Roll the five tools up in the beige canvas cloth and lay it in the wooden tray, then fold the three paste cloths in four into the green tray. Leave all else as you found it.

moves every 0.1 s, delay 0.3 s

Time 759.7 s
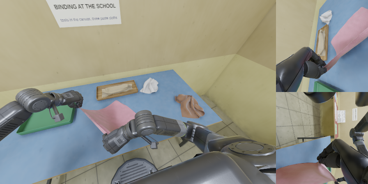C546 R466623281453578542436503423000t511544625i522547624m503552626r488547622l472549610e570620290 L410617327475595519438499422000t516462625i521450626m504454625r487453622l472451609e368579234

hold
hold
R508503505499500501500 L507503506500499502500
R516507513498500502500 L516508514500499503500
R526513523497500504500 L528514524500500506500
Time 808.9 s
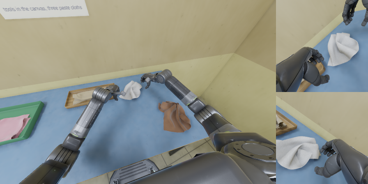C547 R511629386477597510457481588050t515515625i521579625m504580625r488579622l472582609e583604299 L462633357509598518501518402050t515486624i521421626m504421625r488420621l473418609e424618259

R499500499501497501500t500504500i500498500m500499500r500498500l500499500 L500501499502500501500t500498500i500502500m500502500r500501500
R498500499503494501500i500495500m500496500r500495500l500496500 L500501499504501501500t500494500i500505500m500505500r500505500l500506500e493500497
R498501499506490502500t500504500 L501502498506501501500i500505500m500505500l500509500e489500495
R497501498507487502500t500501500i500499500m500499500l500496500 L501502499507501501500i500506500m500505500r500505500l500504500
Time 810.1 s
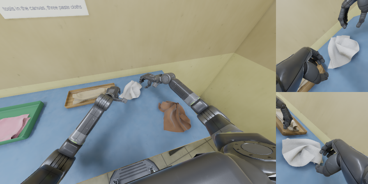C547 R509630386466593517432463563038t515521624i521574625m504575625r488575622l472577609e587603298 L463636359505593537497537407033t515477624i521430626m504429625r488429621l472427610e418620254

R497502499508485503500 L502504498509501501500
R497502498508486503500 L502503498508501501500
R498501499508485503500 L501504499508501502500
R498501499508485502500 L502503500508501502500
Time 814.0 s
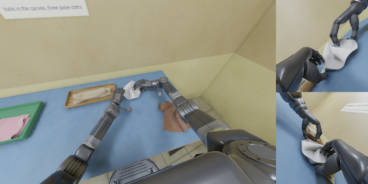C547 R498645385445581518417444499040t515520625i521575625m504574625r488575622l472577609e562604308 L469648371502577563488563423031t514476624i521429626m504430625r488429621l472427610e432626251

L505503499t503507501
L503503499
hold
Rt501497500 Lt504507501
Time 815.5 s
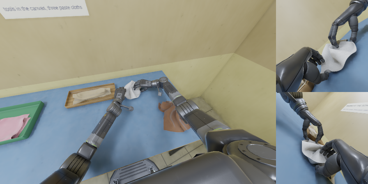C547 R498645385445581518417444499040t515519624i521575625m504574625r488575622l472577609e562604308 L471648373502578563488563423033t517478624i521429626m504430625r488429621l472427610e434625253

Rt500504500i500496500m500496500r500494500l500496500 Lt499499501i500506500m500505500r500504500l500504500
Lt498497501
Rt500504500m500496500r500494500l500495500 Lt498497501i500506500m500505500r500505500l500505500
Rt500504500i500497500m500496500r500494500l501495500 Lt499496500i500507500m500505500r500504500l500505500
Rt500504500i500497500m500496500r500494500l501495500 Lt499496500i500506500m500505500r500504500l500506500
Rt500504500i500497500m500496500r500494499l500495500 Lt499496500i500507500m500505500r500504500l500506500
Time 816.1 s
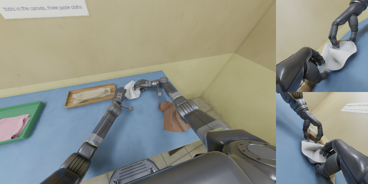C547 R498645385445581518417444499033t515523624i521571625m504571625r488569622l472573609e562604308 L471648373502578563488563423023t516473624i521435626m504435625r488433621l472431610e434625253

Rt500504500i500497500m500496500r500494499l500495500 Lt499496500i500507500m500505500r500504500l500506500
Rt500504500i500497500m500496500r500494500l500495500 Lt500496500i500507500m500505500r500504500l500506500
Rt500504500i500497500m500496500l500494500 Lt500495500i500507499m500505500r500504500l500506500
Rt500504500i500497500m500496500r500495500l500494500 Lt500495500i500507499m500505500r500504500l500506500
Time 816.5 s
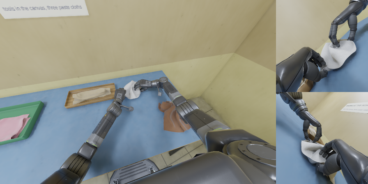C547 R498645385445581518417444499025t515527624i521567625m504566625r488562621l472567609e562604307 L471649373502578563488563423012t515469624i521443626m504440625r488438621l472438610e435625252

Rt500504500i500497500m500496500r500494500l500494500 Lt500495500i500506499m500505500r500505500l500506500
Rt500504500i500497500m500496500l500494500 Lt500495500m500506500r500505500l501506500
Rt500505500i500497500m500496500r500495500l500494500 Lt500494500m500506500r500505500l501506499
Rt500505500i500497500m500496500r500494500l500494500 Lt500493499m500506499r500505500
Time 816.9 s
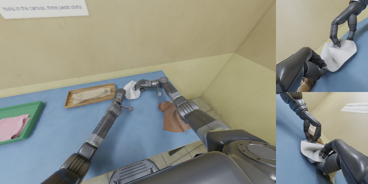C547 R498645385445581518417444499017t515531624i521564625m504562625r488556622l472560609e562604307 L471649373502578563488563423001t515464625i521450625m504446626r488442621l472445610e435625252

Rt500505500i500497500m500496500l500494500 Li499504499m500502499r500507500
Rt499505500i500496500m500496500l501495500 Lt501487496i499507498m500503498
Rt499505500m500496500r500498499 Lt502482493i499510496m501504497
Rt500505500i500496500m500496500 Lt502481493m501505497
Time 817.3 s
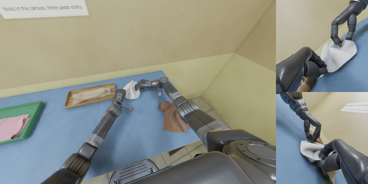C547 R498645385445581518417444499006t516537624i521560625m504556625r488549622l472552610e562604307 L471649373502578563488563423000t515463626i521451625m504451626r488449622l473451609e435625252

Rt500506500i500496500m500495500
Ri500496500
Ri500494500m500493499
Rt500503498i500493499
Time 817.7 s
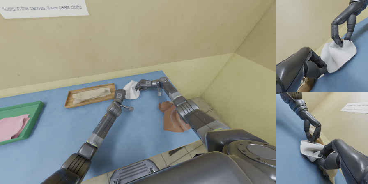C547 R498645385445581518417444499000t515540625i521557626m504554626r488547621l473549610e562604307 L471649373502578563488563423000t515462625i522452625m504451625r488453622l473451609e435625252

Rt500503498i500492499
Ri500492498m500497498
Rt500508498i499497499m500496498
Rt501514496i499495498m500495498
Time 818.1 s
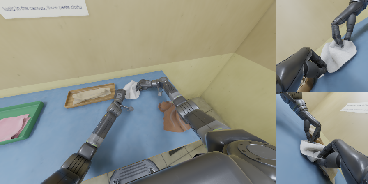C547 R498645385445581518417444499000t515537626i522553626m504550627r488547621l473549610e562604307 L471649373502578563488563423000t515462625i522452625m504451625r488453622l473451609e435625252

Rt502520494i499493497m501493497
Rt502521492i499491496m501493496
Rt502521493
hold
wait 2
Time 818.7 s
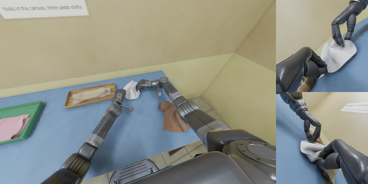C547 R498645385445581518417444499000t515538626i521552626m504552627r488547621l473549610e562604307 L471649373502578563488563423000t515462625i522452625m504451625r488453622l473451609e435625252

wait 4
R501495498500501499500 L499495498500500499500
R502491497499501499500 L498492497
R503487496498502499500 L497488496499500498500e487497502
R503485496497502499500 L497486495498500498500e485496503
R503484495496503499500 L497484495498500497500e486496503
R503483495496503499500 L498486495e489497502
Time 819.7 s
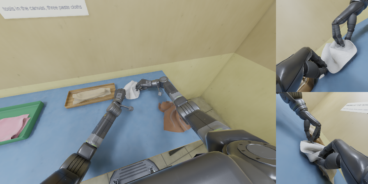C547 R498643384445582518417444501000t515539626i521552626m504552627r488547621l473549610e565605306 L471647372502578563489563423000t515462625i522452625m504451625r488453622l473451609e432625252

R503485495497502499500 L498486496499500498500e490497502
R503486496498502499500 L498488496499500498500
R502490497498501499500 L499490497499500498500
R501493498 L499494497
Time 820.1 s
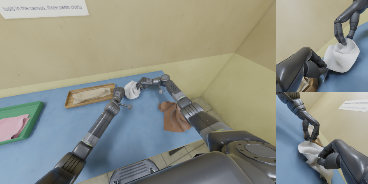C547 R500638383447584516416446507000t515539626i521552626m504552627r488547621l473549610e570606304 L470642371505579561491561421000t515462625i522452625m504451625r488453621l473451609e427623253

R500496499499500500500e504496502 L499495498
Re503497501
hold
hold
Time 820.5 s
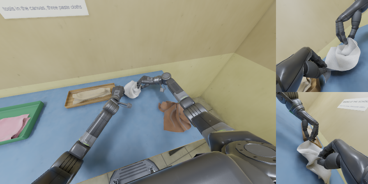C547 R501634382448585514416447509000t515539626i521552626m504552627r488547621l473549610e572605304 L470638370506580560492560421000t515462625i522452625m504451625r488453621l473451609e426623253

hold
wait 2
R501493498500503500500 L499493498499499499500
R503486496499506500500 L499486496
R506479494498510500500 L499476493499497498500
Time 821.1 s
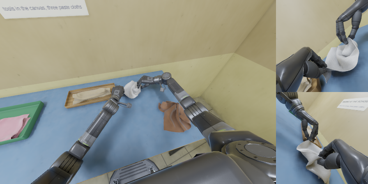C547 R501634382448584514416447509000t515539626i521552626m504552627r488547621l473549610e572605304 L470638370506580560492560421000t515462625i522452625m504451625r488453621l473451609e426623253

R507475493497512500500 L499470491499496498500
R507472493498513500500 L500466491498495498500
R507471492498513501500 L500466491498495498500
R507472491497513501500 L500467491498496498500
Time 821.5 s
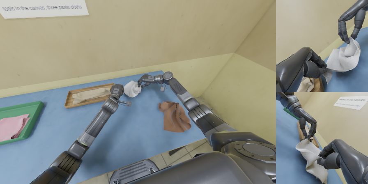C547 R503628381450585518417447521000t515539626i521552626m504552627r488547621l473549610e580605300 L470631368506581559496559419000t515462625i522452625m504451625r488453621l473451609e425622254

R507472492497513501500 L498467490498496498500e494492510
R506472492497513501500 L497467489498496499500e487488513
R506471491498513501500 L496468487499496499500e483485514
R504471489498512501500 L495471486499496499500e483486512
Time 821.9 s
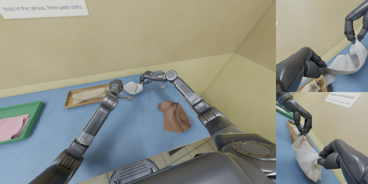C547 R506617379453585523423448537000t515539626i521552626m504552627r488547621l473549610e589603296 L470618365505582557503557418000t515462625i522452625m504451625r488453621l473451609e425621257

R501470486498512501500 L493470485499496498500e485487510
R496470484498512501500 L492471484499497498500e483485511
R494470483499512501500 L491471484499497499500e484485510
R494470482499512501500 L491472484499497499500e489488509
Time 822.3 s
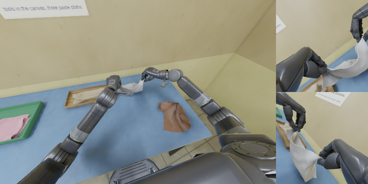C547 R508608376456585528430448549000t515539626i521552626m504552627r488547621l473549610e596600294 L468608360503583556507556417000t515462625i522452625m504451625r488453621l473451609e420617260

R495470482499512502500 L491472483499497499500
R495470482499512502500 L491472483499497499500
R495470482499512502500 L490471483499497499500
R494470482499512501500 L491471483499497499500
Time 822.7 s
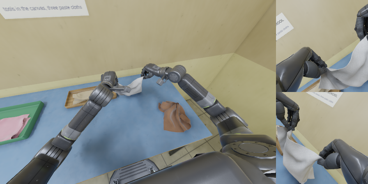C547 R507596371460585534440448561000t515539626i521552626m504552627r488547621l473549610e598599293 L465597354502583555512555417000t515462625i522452625m504451625r488453621l473451609e414612264

R494471482499512501500 L491471483499497499500
R494470482499512501500 L491471483499497499500
R494471481499512501500 L490472483499497499500
R494471481499512501500 L490472483500497499500e497486511
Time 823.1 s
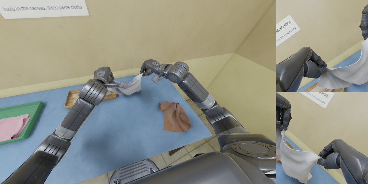C547 R506585364464585539452448570000t515539626i521552626m504552627r488547621l473549610e594601294 L462586348501584554516553417000t515462625i522452625m504451625r488453621l473451609e413609267

R494471482499512501500 L491473484499497499500e491480513
R494474485499511501500 L492475485499497499500e487476513
R494477486499509501500 L493478487499498499500e490480511
R495483489499506500500 L495484491500498499500e496488508
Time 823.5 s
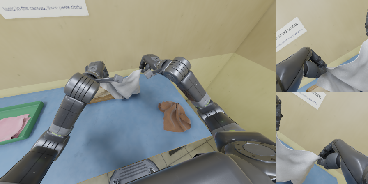C547 R504572357470585544468448579000t515539626i521552626m504552627r488547621l473549610e584600303 L458574341500584553521552417000t515462625i522452625m504451625r488453621l473451609e412603272

R497487492499504500500 L496488494
L498493496
R500497498500501500500
hold
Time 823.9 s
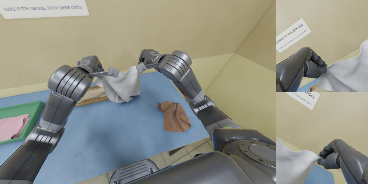C547 R503566353473585545475448582000t515539626i521552626m504552627r488547621l473549610e578597308 L456568338500585553524552418000t515462625i522452625m504451625r488453621l473451609e410597275

hold
hold
hold
hold
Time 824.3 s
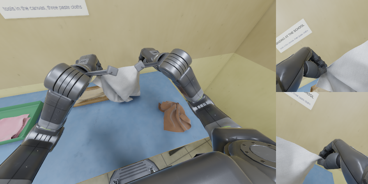C547 R503565353474585546477449583000t515539626i521552626m504552627r488547621l473549610e576596310 L456567337500585553524552418000t515462625i522452625m504451625r488453621l473451609e410596276

hold
hold
hold
hold
hold
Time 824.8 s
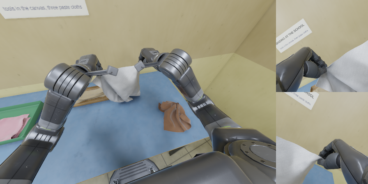C547 R503565353474585546477449583000t515539626i521552626m504552627r488547621l473549610e576596310 L456567337500585553524552418000t515462625i522452625m504451625r488453621l473451609e410596276

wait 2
R499497498 L501498499
R499491498e493496500 L501492499e513502500
R499482498e488492498 L501483499e523500498
R499474498e485487496 L500475498e527494497
R499472498e485484497 L500472498e526489498
R499474499e487484497 L499474498e523488498
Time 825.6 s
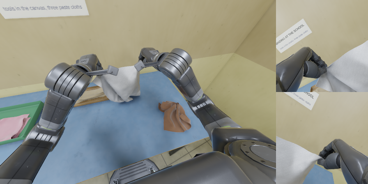C547 R502564353474585546477449583000t515539626i521552626m504552627r488547621l473549610e573595310 L456566337500585553524552418000t515462625i522452625m504451625r488453621l473451609e414598276

R500478499e489486496 L499478499e522489497
R500483499e491490493 L499484499e521493493
Re492496492 Le520499492
hold
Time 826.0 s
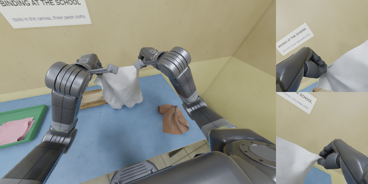C546 R502563355474585545477449583000t515539626i521552626m504552627r488547621l473549610e568599311 L455565339500585553524552418000t515462625i522452625m504451625r488453621l473451609e423602277

hold
L499498499500500500500
hold
hold
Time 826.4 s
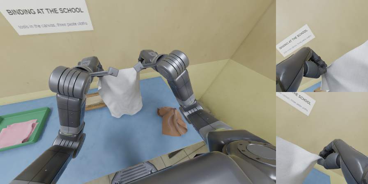C546 R502566355474585545477449583000t515539626i521552626m504552627r488547621l473549610e566603309 L455568340500585553524551418000t515462625i522452625m504451625r488453621l473451609e428608275

hold
hold
hold
hold
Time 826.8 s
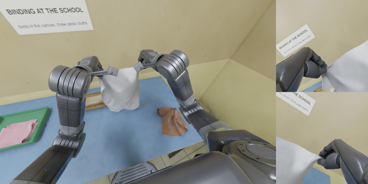C546 R502565355474585546477449583000t515539626i521552626m504552627r488547621l473549610e566603309 L455567340500585553524551417000t515462625i522452625m504451625r488453621l473451609e428607275

R500495499501500500500 L499495498501500500500
R500491499502500500500 L499491498502500501500e492493504
R501485498503501500500 L498486497503500501500e485487506
R501483497504501500500 L496483497503500501500e480483507
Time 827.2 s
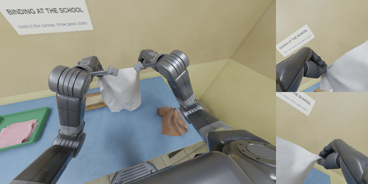C546 R502565355474585546477449583000t515539626i521552626m504552627r488547621l473549610e566603309 L455567340500585553524551417000t515462625i522452625m504451625r488453621l473451609e428607275

R500482497504500501500 L496483497503500500500e482484507
R501485498503500501500 L497485497503500501500e485486506
R501488499502500501500 L498489498e488489504
R502492499502500500500 L499491498502500500500e490491503
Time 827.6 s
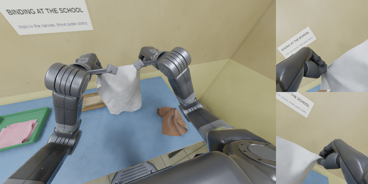C546 R502560355474583549477445580000t515539626i521552626m504552627r488547621l473549610e565600311 L454563339499583556523555419000t515462625i522452625m504451625r488453621l473451609e421602278

hold
R500498498
hold
hold
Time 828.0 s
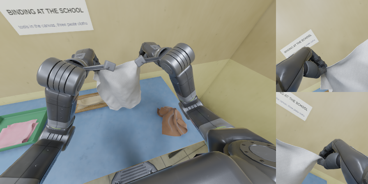C546 R503556355473581552478443579000t515539626i521552626m504552627r488547621l473549610e565598312 L454559339498581558523557421000t515462625i522452625m504451625r488453621l473451609e418598279

L499499499
hold
hold
hold
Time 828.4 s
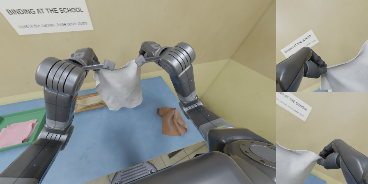C546 R503556355473581552478442579000t515539626i521552626m504552627r488547621l473549610e565598313 L454558339498581558523557421000t515462625i522452625m504451625r488453621l473451609e418598279

hold
hold
hold
hold
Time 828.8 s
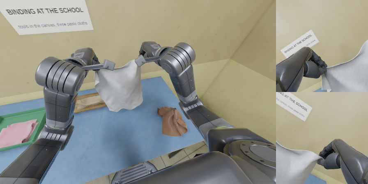C546 R503556355473581552478442579000t515539626i521552626m504552627r488547621l473549610e565598313 L454558339498581558523557421000t515462625i522452625m504451625r488453621l473451609e418598279

hold
hold
hold
hold
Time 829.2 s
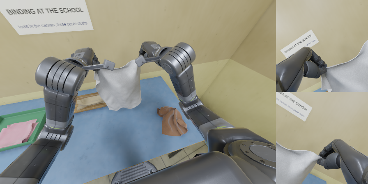C546 R503556355473581552478442579000t515539626i521552626m504552627r488547621l473549610e565598313 L454558339498581558523557421000t515462625i522452625m504451625r488453621l473451609e418598279

hold
hold
hold
hold
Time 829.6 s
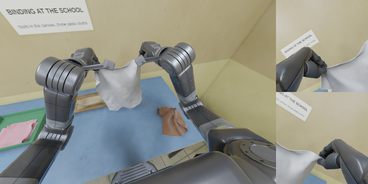C546 R503556355473581552478442579000t515539626i521552626m504552627r488547621l473549610e565598313 L454558339498581558523557421000t515462625i522452625m504451625r488453621l473451609e418598279

hold
hold
hold
hold
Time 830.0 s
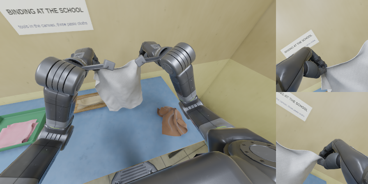C546 R503556355473581552478442579000t515539626i521552626m504552627r488547621l473549610e565598313 L454558339498581558523557421000t515462625i522452625m504451625r488453621l473451609e418598279

hold
hold
hold
hold
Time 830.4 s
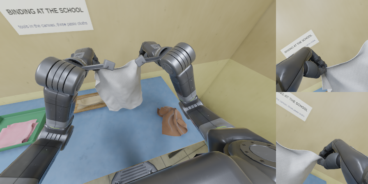C546 R503556355473581552478442579000t515539626i521552626m504552627r488547621l473549610e565598313 L454558339498581558523557421000t515462625i522452625m504451625r488453621l473451609e418598279

hold
hold
hold
hold
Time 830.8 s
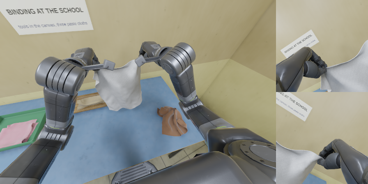C546 R503556355473581552478442579000t515539626i521552626m504552627r488547621l473549610e565598313 L454558339498581558523557421000t515462625i522452625m504451625r488453621l473451609e418598279

hold
hold
hold
hold
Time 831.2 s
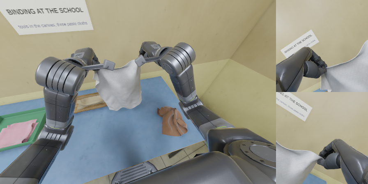C546 R503556355473581552478442579000t515539626i521552626m504552627r488547621l473549610e565598313 L454558339498581558523557421000t515462625i522452625m504451625r488453621l473451609e418598279

hold
hold
hold
hold
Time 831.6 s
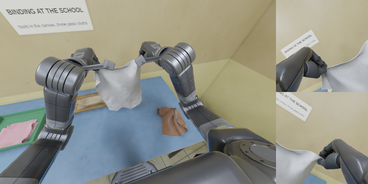C546 R503556355473581552478442579000t515539626i521552626m504552627r488547621l473549610e565598313 L454558339498581558523557421000t515462625i522452625m504451625r488453621l473451609e418598279

hold
hold
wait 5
R499499500 L499499499 B499500500
R499499501 L499499501 B498500500
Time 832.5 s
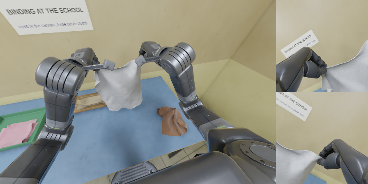C546 R503556355473581552478442579000t515539626i521552626m504552627r488547621l473549610e565598313 L454558339498581558523557421000t515462625i522452625m504451625r488453621l473451609e418598279

R499499502 L499499502 B496500500
R498498503 L499498503 B495500500
R498498505 L498498504 B494500500
R497498506 L497498506 B492500500
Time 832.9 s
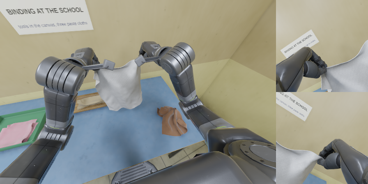C546 R503556356473581552478443579000t515539626i521552626m504552627r488547621l473549610e565598312 L453559340498581558523557421000t515462625i522452625m504451625r488453621l473451609e418598279

R497499508 L496499508 B491500500
R497499508 L496499509 B490500500
R497499509 L496499509 B489500500
R496499511 L496499511 B487500500
